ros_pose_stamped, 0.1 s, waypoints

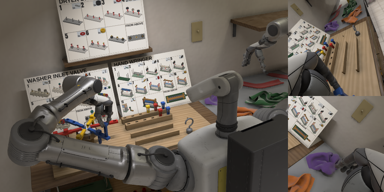R 460 -513 250, 0 0 -100, 100 0 0, 104, tips 9 -10 133, 25 112 135, 7 113 135, -11 113 131. L 506 247 173, 4 2 -100, -39 92 0, 4, tips 16 -35 134, 17 -63 135, 7 -49 68, -11 -46 60. Base. Camera -627 596 826, 82 -39 -42, -46 -89 -8
right_pose: {position: {x: 0.4597, y: -0.5128, z: 0.2504}, orientation: {x: -0.707, y: -0.707, z: 0.001, w: 0.001}}
right_gripper: {position: 0.1037}
right_thumb: {thumb_x: 0.0088, thumb_y: -0.0099, thumb_z: 0.1331}
right_index: {index_x: 0.0249, index_y: 0.1123, index_z: 0.1349}
right_middle: {middle_x: 0.0065, middle_y: 0.1127, middle_z: 0.1353}
right_ring: {ring_x: -0.0114, ring_y: 0.1131, ring_z: 0.1313}
left_pose: {position: {x: 0.5059, y: 0.2467, z: 0.1732}, orientation: {x: -0.201, y: 0.979, z: 0.004, w: 0.022}}
left_gripper: {position: 0.0043}
left_thumb: {thumb_x: 0.0161, thumb_y: -0.0354, thumb_z: 0.1340}
left_index: {index_x: 0.0170, index_y: -0.0630, index_z: 0.1354}
left_middle: {middle_x: 0.0072, middle_y: -0.0487, middle_z: 0.0679}
left_ring: {ring_x: -0.0109, ring_y: -0.0463, ring_z: 0.0601}
base: {forward: 0.0000, left: 0.0000, turn_left: 0.000}

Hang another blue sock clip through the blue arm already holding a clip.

right_pose: {position: {x: 0.4599, y: -0.5132, z: 0.2501}, orientation: {x: -0.707, y: -0.707, z: 0.000, w: 0.000}}
left_pose: {position: {x: 0.5070, y: 0.2470, z: 0.1659}, orientation: {x: -0.201, y: 0.979, z: 0.004, w: 0.022}}
left_gripper: {position: 0.0000}
left_thumb: {thumb_x: 0.0191, thumb_y: -0.0645, thumb_z: 0.1219}
left_index: {index_x: 0.0230, index_y: -0.0331, index_z: 0.1204}
left_middle: {middle_x: 0.0071, middle_y: -0.0482, middle_z: 0.0682}
left_ring: {ring_x: -0.0108, ring_y: -0.0462, ring_z: 0.0604}
base: {forward: 0.0004, left: -0.0002, turn_left: 0.000}
